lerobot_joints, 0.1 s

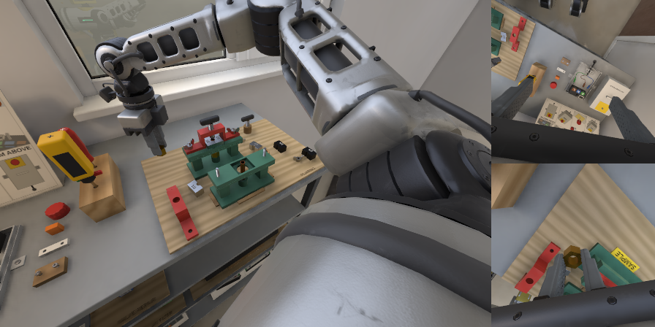R joints 114 30 -121 82 -66 76 4, 517 -181 133, 1 0 -100, 62 -78 1, 23. L joints 159 9 -142 51 -22 115 -155, 405 162 505, 0 0 -100, 0 100 0, 110. Torso joints 390. Base. Head -48 44. Camera 96 -61 428, 49 -54 -69, -74 -67 0
{"right_j1.pos": 114.2, "right_j2.pos": 30.3, "right_j3.pos": -121.3, "right_j4.pos": 81.6, "right_j5.pos": -66.3, "right_j6.pos": 75.8, "right_j7.pos": 4.1, "right_grip.pos": 21, "left_j1.pos": 158.9, "left_j2.pos": 9.5, "left_j3.pos": -141.9, "left_j4.pos": 51.3, "left_j5.pos": -22.3, "left_j6.pos": 115.2, "left_j7.pos": -155.5, "left_grip.pos": 100, "t1.pos": 390.4, "forward.pos": 0.0, "left.pos": 0.0, "turn_left.pos": 0.0, "pan.pos": -47.7, "tilt.pos": 43.7}

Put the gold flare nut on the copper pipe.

{"right_j1.pos": 123.6, "right_j2.pos": 36.7, "right_j3.pos": -124.2, "right_j4.pos": 91.2, "right_j5.pos": -63.3, "right_j6.pos": 78.4, "right_j7.pos": 19.5, "right_grip.pos": 0, "left_j1.pos": 158.7, "left_j2.pos": 9.1, "left_j3.pos": -141.8, "left_j4.pos": 50.5, "left_j5.pos": -22.3, "left_j6.pos": 115.7, "left_j7.pos": -155.6, "left_grip.pos": 100, "t1.pos": 388.6, "forward.pos": 0.0, "left.pos": 0.0, "turn_left.pos": 0.0, "pan.pos": -47.7, "tilt.pos": 43.7}
